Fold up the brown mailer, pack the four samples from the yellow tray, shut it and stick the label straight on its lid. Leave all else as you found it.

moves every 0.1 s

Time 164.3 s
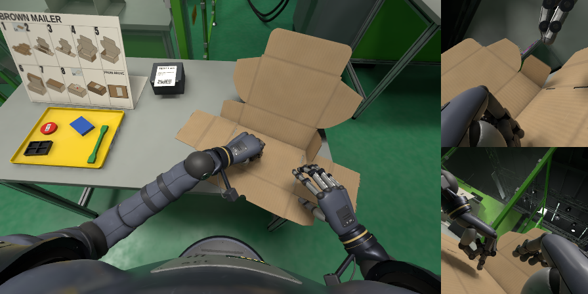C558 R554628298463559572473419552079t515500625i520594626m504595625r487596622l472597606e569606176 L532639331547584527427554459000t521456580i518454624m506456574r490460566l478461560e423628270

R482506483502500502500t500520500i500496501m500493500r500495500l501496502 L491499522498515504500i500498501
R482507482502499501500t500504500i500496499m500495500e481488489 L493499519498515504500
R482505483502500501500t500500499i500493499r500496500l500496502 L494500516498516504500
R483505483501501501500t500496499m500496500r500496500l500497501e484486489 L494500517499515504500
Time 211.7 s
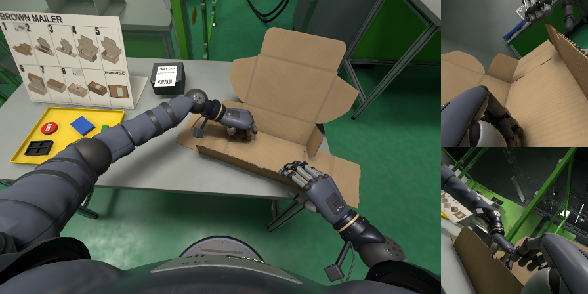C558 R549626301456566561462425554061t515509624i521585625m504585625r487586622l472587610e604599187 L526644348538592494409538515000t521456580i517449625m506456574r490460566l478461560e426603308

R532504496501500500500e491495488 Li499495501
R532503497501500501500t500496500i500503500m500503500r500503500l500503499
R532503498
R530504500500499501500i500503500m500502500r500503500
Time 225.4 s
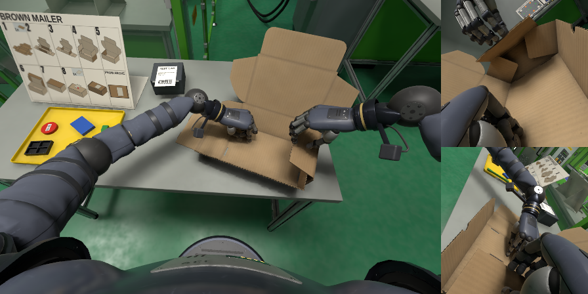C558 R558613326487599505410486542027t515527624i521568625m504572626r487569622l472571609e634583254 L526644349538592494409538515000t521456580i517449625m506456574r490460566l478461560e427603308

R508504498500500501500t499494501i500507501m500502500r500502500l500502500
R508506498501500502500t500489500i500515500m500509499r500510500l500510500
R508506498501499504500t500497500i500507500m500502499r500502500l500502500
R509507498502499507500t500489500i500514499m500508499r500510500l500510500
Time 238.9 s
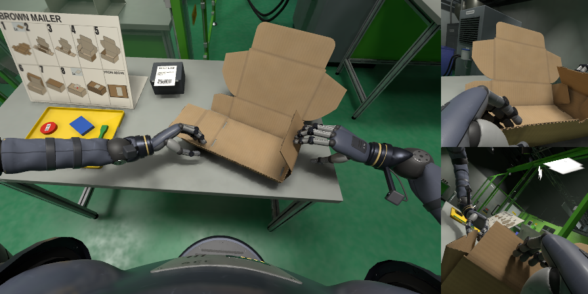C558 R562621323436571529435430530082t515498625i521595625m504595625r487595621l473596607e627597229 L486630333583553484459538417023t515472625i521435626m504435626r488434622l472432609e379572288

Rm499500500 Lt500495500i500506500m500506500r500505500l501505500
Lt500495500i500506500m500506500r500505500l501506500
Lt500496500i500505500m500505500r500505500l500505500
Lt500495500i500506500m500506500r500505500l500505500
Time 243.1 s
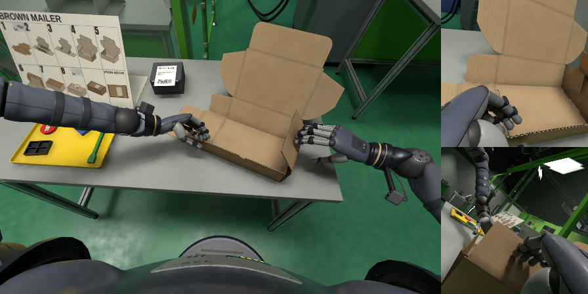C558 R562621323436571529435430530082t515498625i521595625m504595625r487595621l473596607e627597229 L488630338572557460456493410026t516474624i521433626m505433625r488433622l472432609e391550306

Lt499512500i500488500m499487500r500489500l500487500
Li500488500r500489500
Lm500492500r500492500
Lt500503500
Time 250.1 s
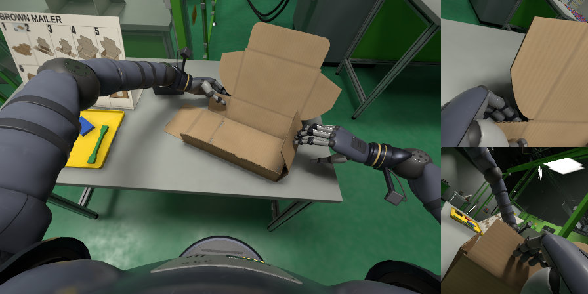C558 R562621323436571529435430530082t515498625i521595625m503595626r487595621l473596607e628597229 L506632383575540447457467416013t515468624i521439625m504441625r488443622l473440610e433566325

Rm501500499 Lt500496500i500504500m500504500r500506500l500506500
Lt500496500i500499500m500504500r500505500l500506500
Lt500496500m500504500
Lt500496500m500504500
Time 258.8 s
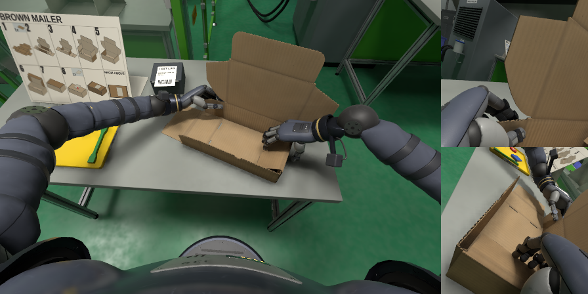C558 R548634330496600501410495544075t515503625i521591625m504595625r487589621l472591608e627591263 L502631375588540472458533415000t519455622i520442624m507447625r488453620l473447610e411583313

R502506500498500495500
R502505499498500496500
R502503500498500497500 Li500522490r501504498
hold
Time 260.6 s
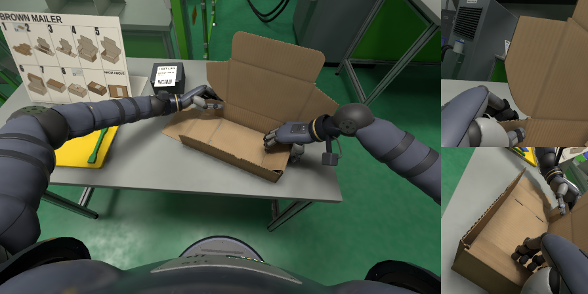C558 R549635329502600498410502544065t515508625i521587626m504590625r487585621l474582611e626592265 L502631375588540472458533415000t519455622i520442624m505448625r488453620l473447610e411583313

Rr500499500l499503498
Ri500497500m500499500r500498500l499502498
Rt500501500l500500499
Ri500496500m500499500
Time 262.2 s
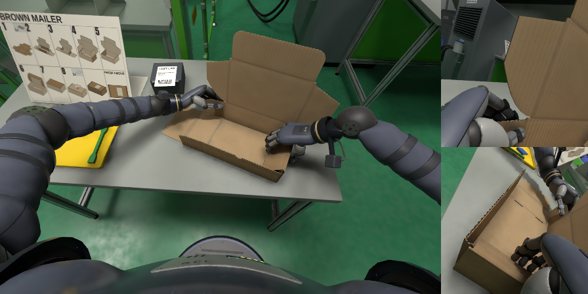C558 R550636329499600500410500543057t515513625i521585626m504585626r487582621l473583609e627591263 L502631375588539472458533415000t518455622i520442625m503448625r488453619l473447610e411583313

R503501499t500504499i500495500l500497500
R503501499t500504499i500494499m500495499l500497500
R503500499t500503500i500494500m500495500r500499500l500497500
R503500500t500503500i500494500m500495500l500496500
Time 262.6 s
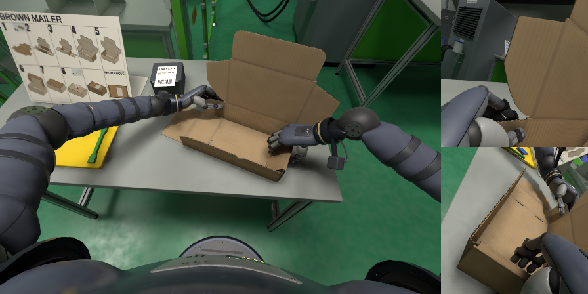C558 R551636328499600500410500543048t516518624i521581625m504581625r487581621l472579609e628590262 L502631375588539472458533415000t518455622i520442625m503448625r488453619l473447610e411583313

Rt500503500i500494500m500495500
R501501500t500503500i500494500m500495500r500499500l500497500
Rt500503500m500495500l500497500
Rt500503499i500494499m500495499l500497500
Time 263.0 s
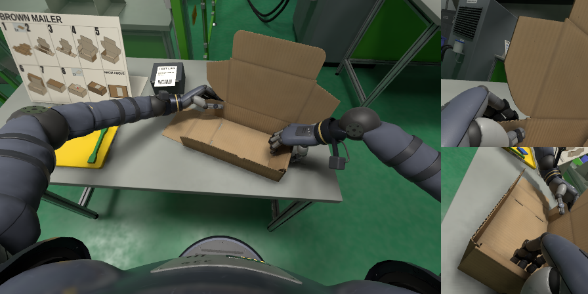C558 R552636328499600500410499543041t516521624i521577626m504578625r487580621l472575609e628590262 L502631375588539472458533415000t518455622i520442625m503448625r488453619l473447610e411583313

Rt500504499i500494499m500495499r500499500l500497500
Rm500495499l500497500
hold
Ri500496500m500496500r500499500l500498500
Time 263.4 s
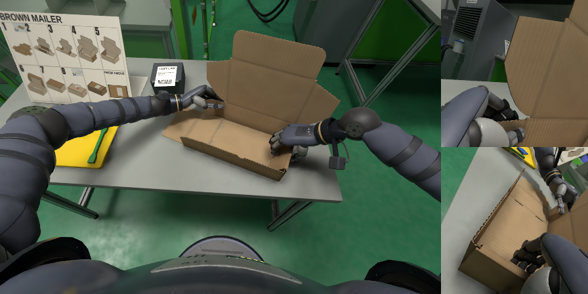C558 R552636328499600500410499543035t516525623i521574625m504575625r487580621l472571609e628590262 L502631375588539472458533415000t518455622i520442625m503448625r489453619l473447610e411583313

Rt500501500i500496500
Rt500502500i500496500m500496500l500499500
Ri500496499r500499500l500498500
Rt500502500i500495499m500496499
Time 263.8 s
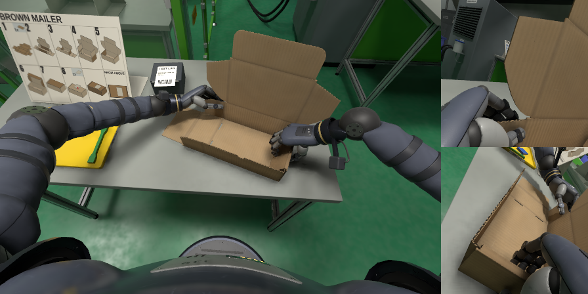C558 R552636328499600500410499543032t516526623i520573625m504573626r487579621l472570609e628590262 L502631375588539472458533415000t518455622i520442625m503448625r489454619l473447610e411583313

Rt500502500l500498500
Rm501496499
Rr500499500
Rt500503500i500495500m500496500l500499500
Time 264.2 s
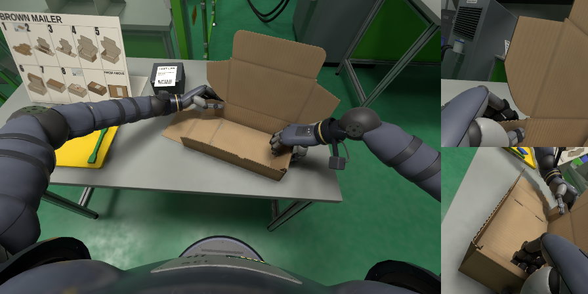C558 R552636328499600500410500543029t516527623i520571625m504572625r487578621l472568609e628590262 L502631375588539472458533415000t518455622i520442625m503448625r489454619l473447610e411583313

Rt500504499
Rt500506499i500494499m500495499r500499500l500499500
Rt500508499i500493499m500494499l500498500
Rt500508498i500493498r500498500 Lt493470482m502516490
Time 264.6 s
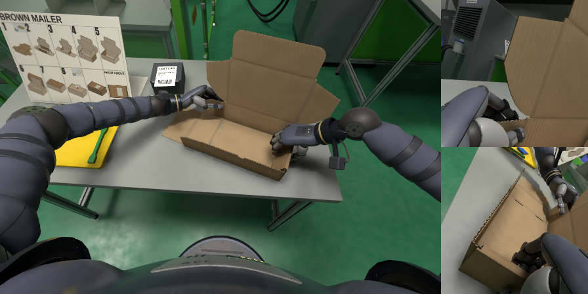C558 R552636328499600500410500543025t516529623i520568625m504569625r488577621l472567609e628590262 L502631375588539472458533415000t518455622i520442625m503448625r489454619l473447610e411583313

Rt501510498i500493499m500495499l501498500
Rt501511497i500492499m500494499r500498500l501497500
Rt501512497i500492499r500498500
Rt501514496i500492498m501494498r500498500l500498500
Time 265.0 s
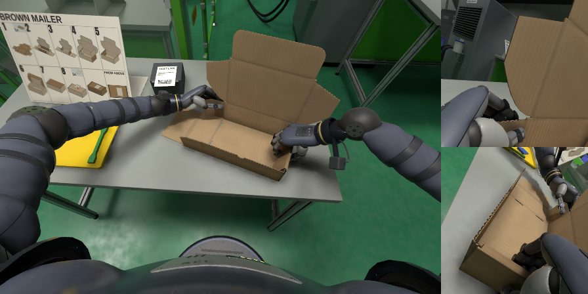C558 R552636328499600499410500543019t516531623i521565625m504566625r488575621l473564609e628590262 L502631375588539472458533415000t518455622i520442625m504448625r489454619l473447610e411583313

Rt501515495i500491497m501494498r500498500l500498500
Rt501517495i500491497r500498500
Rt501517494m500494498r500497500
Rt501518494i500491497
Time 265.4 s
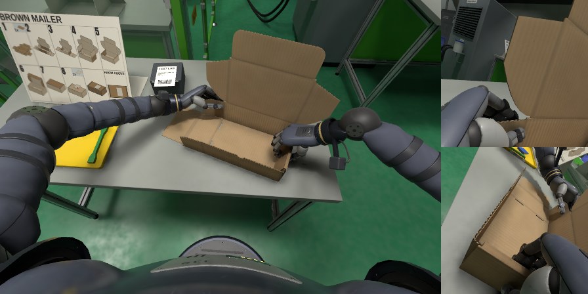C558 R552636328500600499410500543016t516533623i521563625m504564625r488573621l473562609e628590262 L502631375588539472458533415000t518455622i520442625m504448625r489454619l473447610e411583313

Rt501518493i499490497m500494498r500497500l500499500
Rt501519493r500497499
Rt502520493i499490497m500494498
Rt502521492i500490497r500497500
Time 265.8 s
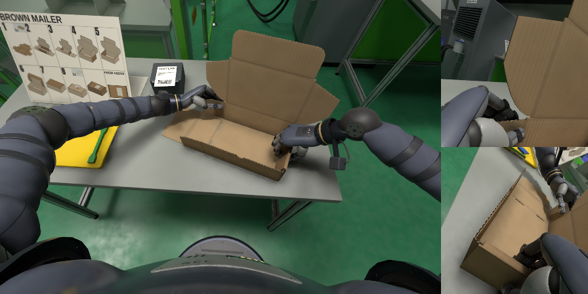C558 R552636328500600499410500543014t516534623i520562625m504563625r488569621l473562609e628590262 L502631375588539472458533415000t518455622i520442625m504448625r489454619l473447610e411583313

Rt502523492i500488497m500493498l500499500
Rt502524491i500488496r500498500
Rt502524490i499487495m500493497r500497499
Rt502525489l500499500
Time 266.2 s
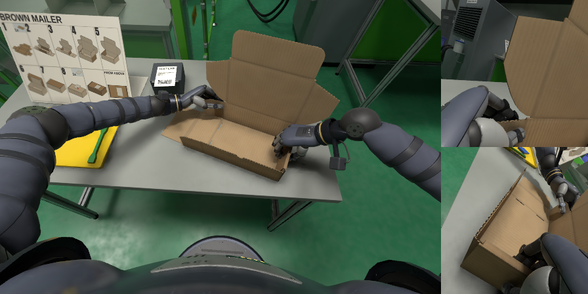C558 R552636328500600499410500543011t517535623i521561625m504562625r488566621l473561609e628590262 L502631375588540472458533415000t518455622i520442625m504448625r489454619l473447610e410583313

Rt502526489i499487495m500493497r500498500
Rt502526488
Rt503527488i500486495m501493497r500498500
Rt503528487l500498499
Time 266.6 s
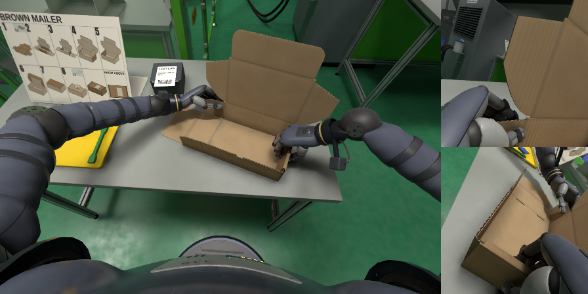C558 R552636328500600499410500543010t516536623i521560625m504562625r488564621l472561609e628590262 L502631375588540472459532415000t518455622i520442625m504448625r489454619l473447610e410583313

Rr500498500
Rt502527487i499486494r500498500
R498501503t502529485i499484493m500492496r500498500l501499500
R498503502t503530485r500497500
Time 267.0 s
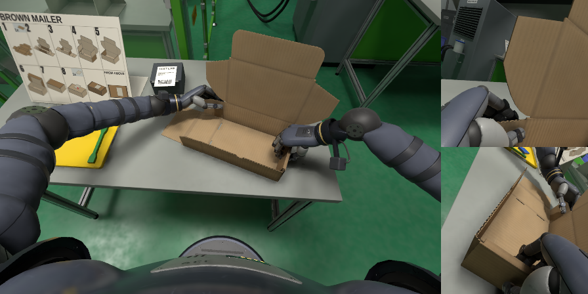C558 R552636327500600499410500543009t517537622i521560624m504561625r488562621l473560609e628590262 L502631375588540472459532415000t518455622i520442625m504448625r489454619l473447610e410583313

R498505502t503531484i499484493m500491496
R498507502i498483493r500497499l500498500
Rt503531484r500497499
Rt503532483i499483493 L501508498
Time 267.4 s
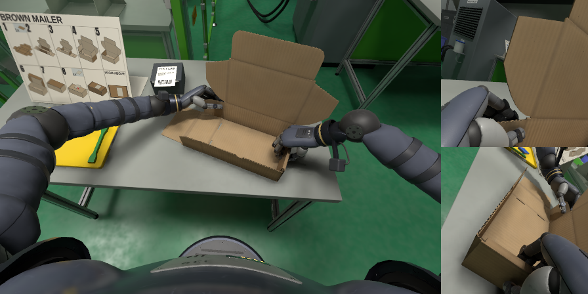C558 R552637328499600500410500543007t516537622i520559624m504560624r487561620l473560609e628590262 L502631376588540473459533415000t518455622i520442625m504448625r489453619l473447610e411583314

hold
R499506502500501500500
hold
hold
hold
R499507502
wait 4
R499508502
R499510502
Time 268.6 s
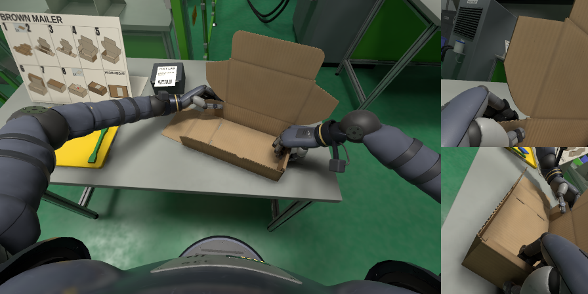C558 R552637328500600500410499543007t516538622i521559624m504560624r487561621l473560609e628590261 L502631376588540473459533415000t518455622i520442625m504448625r489454619l473447610e411583314

R499512502
hold
R499513501
hold
R499514502 L501509499
hold
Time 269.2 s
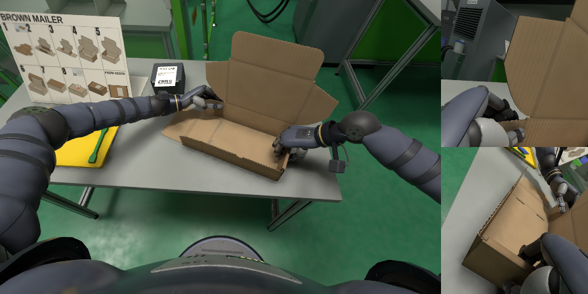C558 R552637328499600501410499543007t516538622i521559624m504560624r487561620l473560609e628590262 L502631376588540473459533415000t518455622i520442625m504448625r489453619l473447610e411583314

L502509499
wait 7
R501510501
R502506500t503524489i499487495m500494498l500499500
R502505500t501509497i500495498m500498499r500499500
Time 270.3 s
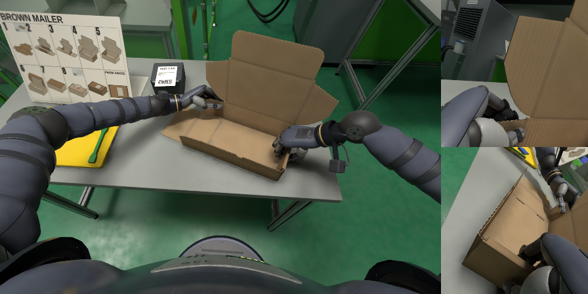C558 R552637328499600501410499543007t516538622i521559624m504560624r487561621l472560609e629590261 L502631376588539473459533415000t518455622i520442625m504448625r489454619l473447610e411583314

R502504500t500499500i500501500m500501500r500501500l500501500
Rt500498500i500502500m500502500r500502500l500502500
Rt500497500i500502500m500502500r500503500l500503500 L502508497
Rt500496500i500503500m500503500r500504500l500503500
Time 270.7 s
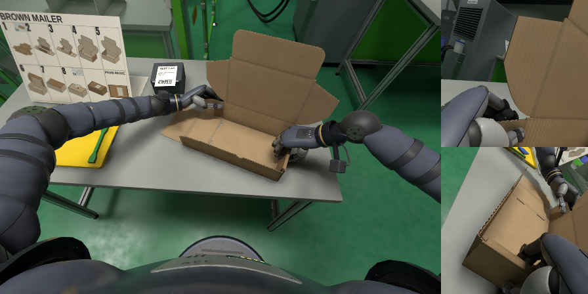C558 R552637327499600500410499543013t516535622i521563625m504564625r487564621l472562610e629590260 L502631375588539472459533415000t518455622i520442625m504448625r489454619l473447610e411583313

Rt500492501i500505500m500505500r500505500l500509500
Rt499491502i500506500m501505500r500505500 L501507498
Rt499494502i501506501m501505501
Ri501505501
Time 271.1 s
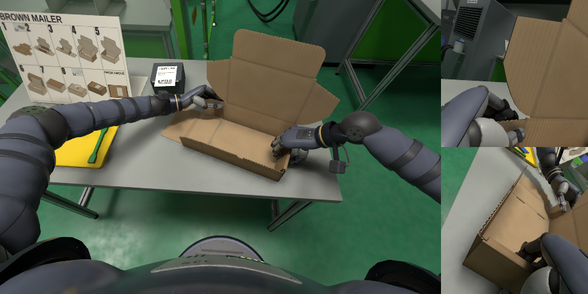C558 R553638327499600500410500543027t516527623i521569625m504569625r487569621l472570610e629590260 L502631375588539472459532415000t518455622i520442625m504448625r489454619l473447610e411583313

Ri500501501
Ri500498500r501499501
Ri500496500
Rm500499500
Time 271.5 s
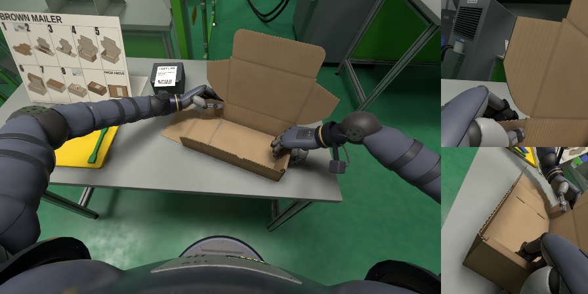C558 R553638327499600500410500543030t515526624i521570626m505571626r488570622l472571610e629590260 L502631375588539472458532415000t518455622i520442625m504448625r489454619l473447610e411583313

Rt500499500
Rm499498499
Ri499498499
R500503500m500499500
R501505500m500499500
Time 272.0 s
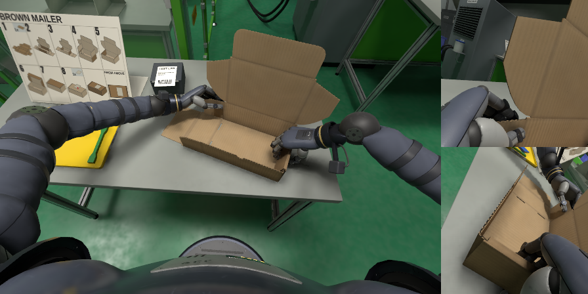C558 R553638327499600500410500543029t515525624i521568625m504570625r488569622l472571610e629590260 L502631375588539472458532415000t518455622i520442625m504448625r489454619l473447610e411583313

R501505500
R501505500
R501503501500499499500
hold
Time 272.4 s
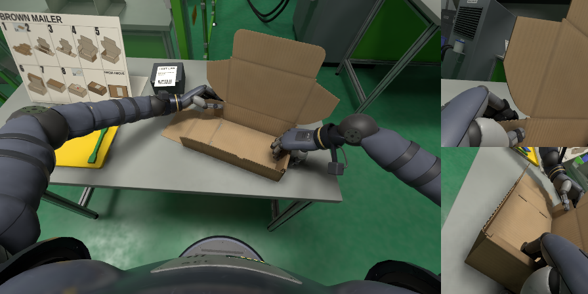C558 R553640327500600500410500543029t515525624i520568625m504569625r488569622l472571610e628591260 L502631375588539472458532415000t518455622i520442625m504448625r489454619l473447610e411583313

Ri501499500
hold
Rt500504500i501500500m500496500r500495500l500496500
Ri500501500m500495500r500494500l500495500
R500501500t500504500m501500500r499497499l500495500
Rt500504500m500502500r500500499l500494500
